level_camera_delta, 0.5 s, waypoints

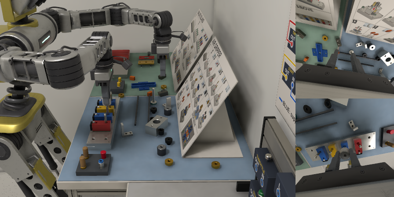R -159 555 1076, 0 100 0, -3 0 -100, 28. L 46 549 1298, 0 100 0, -2 0 -100, 39. Base. Camera 676, -1 46 89, 100 3 0

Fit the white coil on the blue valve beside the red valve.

R501508499500499501488 L500500500500500500500 B500500500
